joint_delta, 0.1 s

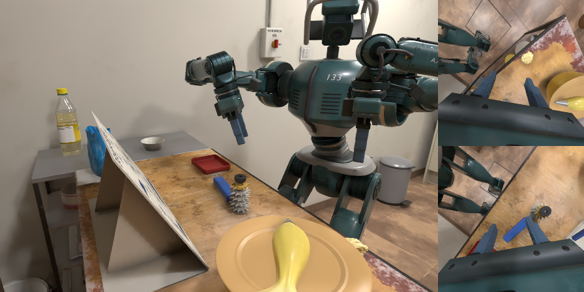R joints 100 30 -87 96 -64 87 -58, 417 -45 183, -19 26 -95, 81 59 0, 60. L joints 116 63 -95 119 109 -100 -11, 369 259 206, 0 0 -100, 93 37 0, 60. Torso joints 354. Base. Camera 986 483 414, -64 -70 -32, -74 67 0

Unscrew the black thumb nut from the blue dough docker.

R478545497533491452557500 L483451511472498509421500 B500500500
